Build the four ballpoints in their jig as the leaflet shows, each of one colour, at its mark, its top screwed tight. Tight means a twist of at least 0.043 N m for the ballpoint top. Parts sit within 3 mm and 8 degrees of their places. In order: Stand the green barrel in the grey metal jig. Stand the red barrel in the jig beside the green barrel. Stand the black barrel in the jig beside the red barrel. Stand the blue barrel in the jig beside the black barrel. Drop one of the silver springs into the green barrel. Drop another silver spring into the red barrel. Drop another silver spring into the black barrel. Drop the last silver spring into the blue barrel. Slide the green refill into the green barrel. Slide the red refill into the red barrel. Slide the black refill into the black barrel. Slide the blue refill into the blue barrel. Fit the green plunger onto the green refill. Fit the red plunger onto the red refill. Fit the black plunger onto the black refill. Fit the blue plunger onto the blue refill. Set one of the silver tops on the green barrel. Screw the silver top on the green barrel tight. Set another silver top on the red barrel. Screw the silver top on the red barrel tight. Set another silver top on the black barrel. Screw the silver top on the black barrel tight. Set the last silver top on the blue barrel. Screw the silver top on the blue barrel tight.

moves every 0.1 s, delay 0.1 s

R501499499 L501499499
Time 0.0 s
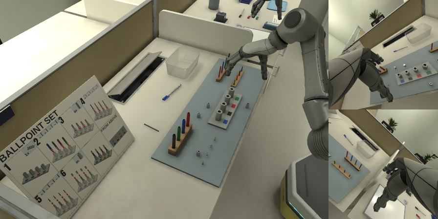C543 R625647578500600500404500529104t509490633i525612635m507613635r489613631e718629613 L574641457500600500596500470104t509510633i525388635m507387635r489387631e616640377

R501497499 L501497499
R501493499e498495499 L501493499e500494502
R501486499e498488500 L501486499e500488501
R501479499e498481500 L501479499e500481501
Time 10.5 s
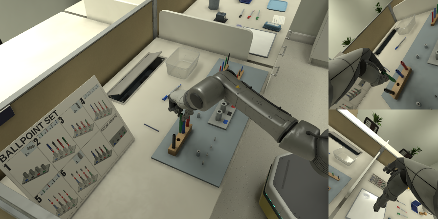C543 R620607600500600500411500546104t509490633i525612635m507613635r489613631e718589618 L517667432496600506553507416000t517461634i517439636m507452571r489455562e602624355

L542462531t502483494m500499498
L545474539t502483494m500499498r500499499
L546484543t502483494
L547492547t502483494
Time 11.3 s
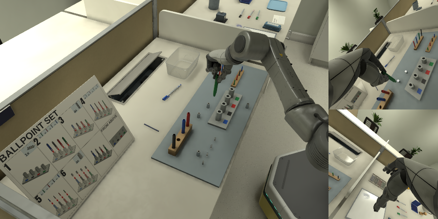C543 R620607600500600500411500546104t509490633i525612635m507613635r489613631e718589618 L551650463496600506554507416000t517461634i517439636m507451567r489454560e598623359

L540515549t502483494
L538519549t502483494
L534523548t502483494
L527526543t502483494
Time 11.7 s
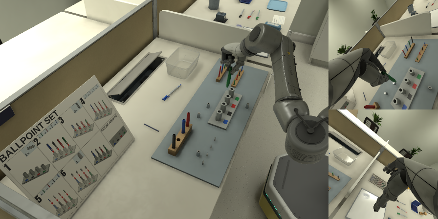C543 R620607600500600500411500546104t509490633i525612635m507613635r489613631e718589618 L566655481496600506553507416000t517461634i517439636m507451567r489454560e593635375

L518526534t502483494
L508523522t502483494
L502517512t502483494
L500509504t502483494
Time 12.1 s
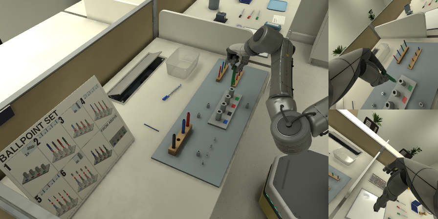C543 R620607600500600500411500546104t509490633i525612635m507613635r489613631e718589618 L575666498497600506553506416000t517461634i517439636m507451567r489454560e592646389

Lt502483494
Lt502483494
Lt502483494
Lt502483494
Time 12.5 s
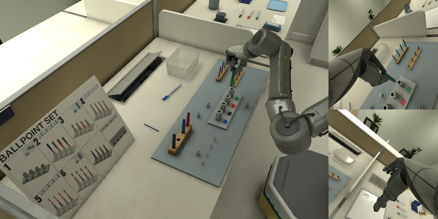C543 R620607600500600500411500546104t509490633i525612635m507613635r489613631e718589618 L575669499496600506553507416000t517461634i517439636m507451567r489454560e593648390

Lt502483494
L500499498t502483494
Lt502483494
L500500498t502483494
Lt502483494
Lt502483494
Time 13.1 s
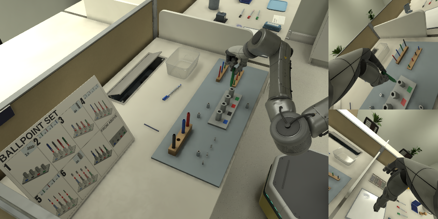C543 R620607600500600500411500546104t509490633i525612635m507613635r489613631e718589618 L575669499496600506553507416000t517461634i517439636m507451567r489454560e593648390

Lt502483494
L504504501t502483494
L508510503499500500500t502483494
L508514503t502483494
L504515501t502483494
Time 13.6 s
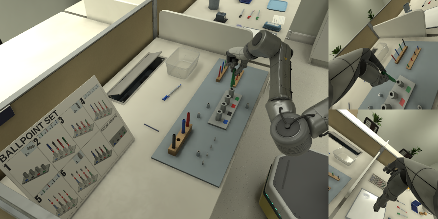C543 R620607600500600500411500546104t509490633i525612635m507613635r489613631e718589618 L576671500497600505553506416000t517461634i517439636m507451567r489454560e594649391

L501517499t502483494
L501520498t502483494
L501519499t502483494
L501518499t502485495i503515494
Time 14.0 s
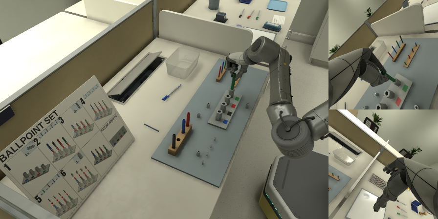C543 R620607600500600500411500546104t509490633i525612635m507613635r489613631e718589618 L577678500497600505553506416000t517461634i517439636m507451567r489454560e597653391

L500513499t501494498i501506498
L500507499t500501500i499500500
L500503499i499500500
Li500499500
